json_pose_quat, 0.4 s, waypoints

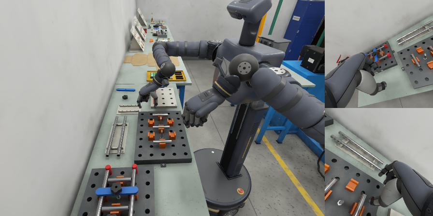R 532 -50 975, 1 4 -100, 97 -24 0, 43, tips 15 6 124, 15 84 125, 6 43 74, -10 40 66, -21 39 60. L 457 317 1129, -1 -5 -100, -100 8 1, 17, tips 15 -25 125, 15 -69 125, 7 -43 75, -10 -40 66, -22 -39 60. Base. Camera 698 717 1504, -25 -78 -57, -95 30 1
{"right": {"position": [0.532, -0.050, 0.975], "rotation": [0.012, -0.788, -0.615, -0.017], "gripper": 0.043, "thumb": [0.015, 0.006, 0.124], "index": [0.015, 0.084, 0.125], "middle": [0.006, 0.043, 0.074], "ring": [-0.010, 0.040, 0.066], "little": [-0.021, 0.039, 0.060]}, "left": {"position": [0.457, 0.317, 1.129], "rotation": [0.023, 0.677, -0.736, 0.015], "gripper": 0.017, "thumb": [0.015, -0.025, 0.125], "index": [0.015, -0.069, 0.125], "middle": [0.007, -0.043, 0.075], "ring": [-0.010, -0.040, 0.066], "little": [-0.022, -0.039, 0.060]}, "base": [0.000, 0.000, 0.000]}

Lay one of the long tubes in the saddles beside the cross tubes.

{"right": {"position": [0.622, -0.084, 0.968], "rotation": [0.038, -0.787, -0.614, -0.051], "gripper": 0.020, "thumb": [0.015, 0.020, 0.125], "index": [0.015, 0.070, 0.125], "ring": [-0.010, 0.041, 0.065]}, "left": {"position": [0.542, 0.259, 1.115], "rotation": [0.039, 0.649, -0.759, 0.030], "gripper": 0.016, "thumb": [0.015, -0.024, 0.125], "index": [0.015, -0.069, 0.126], "ring": [-0.010, -0.040, 0.067], "little": [-0.021, -0.039, 0.060]}}
